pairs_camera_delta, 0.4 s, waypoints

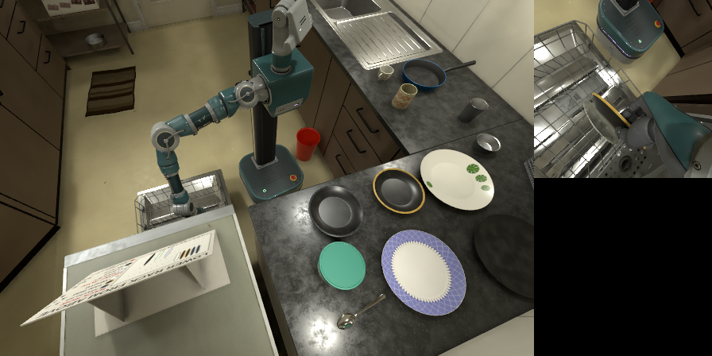R -373 223 1267, -40 65 64, 73 -20 65, 0, tips 16 39 123, 20 52 124, 5 48 125, -13 47 121, -28 49 109. Base. Camera 1729, 1 -48 -88

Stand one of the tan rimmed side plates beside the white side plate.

position x=+6 y=+31 z=+62 rotation rx=-0.1 ry=+0.0 rz=+0.0 grip=+1 thumb thumb_x=-4 thumb_y=+32 thumb_z=-16 index index_x=-1 index_y=-25 index_z=-14 middle middle_x=+0 middle_y=-13 middle_z=-9 ring ring_x=+1 ring_y=-3 ring_z=-1 little little_x=+0 little_y=+0 little_z=+0 | base forward=+0 left=+0 turn_left=+0.0
